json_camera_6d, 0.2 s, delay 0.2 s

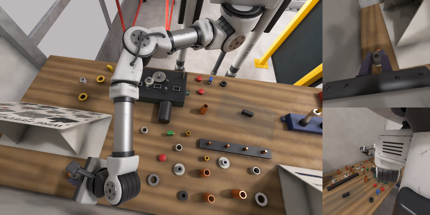R -272 214 476, -82 14 56, 16 -87 46, 20. Base. Camera 609, 0 -44 -90
{"arm": {"position": [-0.272, 0.214, 0.476], "rotation": [-0.552, -0.464, -0.693, 0.163, -0.875, 0.456], "gripper": 0.020}, "base": [0.000, 0.000, 0.000]}

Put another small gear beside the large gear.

{"arm": {"position": [-0.180, 0.213, 0.460], "rotation": [-0.670, -0.240, -0.703, -0.149, -0.884, 0.444], "gripper": 0.011}, "base": [0.000, 0.000, 0.000]}
